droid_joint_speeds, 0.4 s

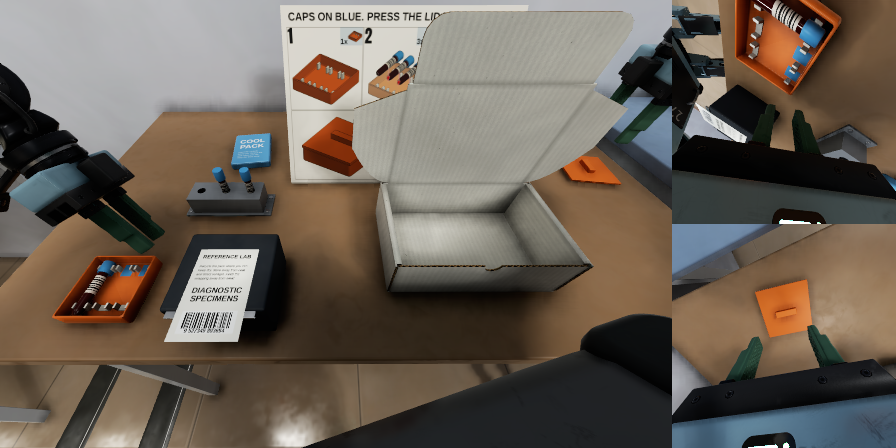R joints 137 62 -81 43 -100 106 -87, 534 -663 900, 0 0 -100, -92 39 0, 64. L joints 146 42 -112 87 -42 83 -53, 518 189 859, -36 -40 -84, 93 -8 -36, 25. Torso joints 255. Base. Head -15 50. Camera 234 -20 1150, 62 -17 -77, -26 -97 0

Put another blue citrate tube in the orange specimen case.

[0.00, 0.00, 0.00, 0.00, 0.00, 0.00, 0.00, 0.42, 0.06, 0.01, -0.20, -0.01, 0.38, -0.42, 1.37, 0.77, -0.001, 0.000, 0.000, 0.000, 0.00, 0.00]
